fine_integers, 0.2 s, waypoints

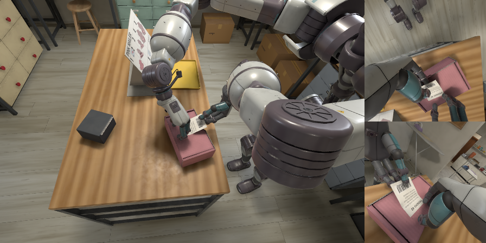R 634 -91 915, 0 0 -100, -32 95 0, 40, tips 23 28 153, 30 88 155, 6 88 155. L 513 -101 936, 91 7 -41, 40 3 91, 13, tips 21 -42 153, 30 -75 154, 6 -76 155. Base. Camera 774 295 1574, -21 -52 -83, -96 29 6
63354,-9073,91550,5159,-30979,-38,3966,2306,2804,15320,2970,8806,15487,588,8814,15465,51321,-10066,93581,14566,15819,10264,1329,2148,-4187,15318,2994,-7482,15445,595,-7629,15505,0,0,0

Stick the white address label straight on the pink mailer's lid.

63440,-9144,91028,5151,-30990,8,4064,2120,2792,15320,2983,8846,15452,562,8887,15501,49946,-10313,93732,14599,15807,10235,1145,2147,-4176,15308,2989,-7440,15439,597,-7440,15395,5,-1,0
